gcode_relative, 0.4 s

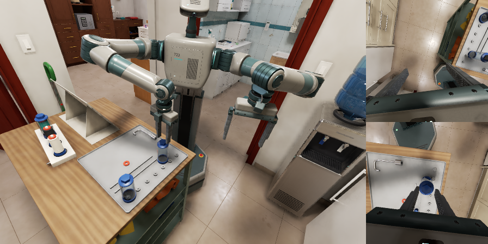R 543 4 170, 0 0 -100, 44 90 0, 51. L 587 347 297, 0 0 -100, 0 -100 0, 128. Base. Camera 1125 201 727, -79 -15 -60, -24 97 8

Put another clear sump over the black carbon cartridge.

T1 G91 G1 X-0.5 Y-2.6 Z0.0
